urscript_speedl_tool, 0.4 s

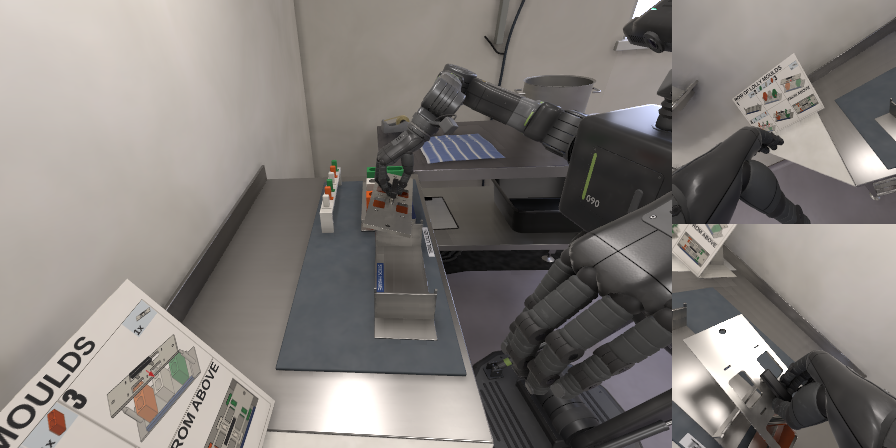R 113 374 725, 0 100 -2, -100 0 -6, 6, tips 17 36 124, 21 59 125, 4 55 125, -12 53 121, -28 56 110. L 183 231 172, 0 100 0, 99 0 11, 96, tips 15 12 123, 21 -106 124, 4 -106 125, -13 -107 122, -28 -104 102. Base. Camera 534, -4 54 84, 100 8 0

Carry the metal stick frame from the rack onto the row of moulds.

speedl(in_tool([-0.233, -0.021, -0.002, -0.02, 0.02, -0.03]), a=5) # right
rq_move(255) # right
set_thumb([-0.003, -0.001, -0.002]) # right
set_index([0.000, 0.000, 0.000]) # right
set_middle([0.000, 0.000, 0.000]) # right
set_ring([0.000, 0.000, 0.000]) # right
set_little([0.000, 0.000, 0.000]) # right
speedl(in_tool([0.001, 0.000, 0.000, 0.00, 0.00, 0.00]), a=5) # left
rq_move(0) # left
set_thumb([0.000, 0.000, 0.000]) # left
set_index([0.000, 0.000, 0.000]) # left
set_middle([0.000, 0.000, 0.000]) # left
set_ring([0.000, 0.000, 0.000]) # left
set_little([0.000, 0.000, 0.000]) # left
set_base([0.000, 0.000, 0.000])
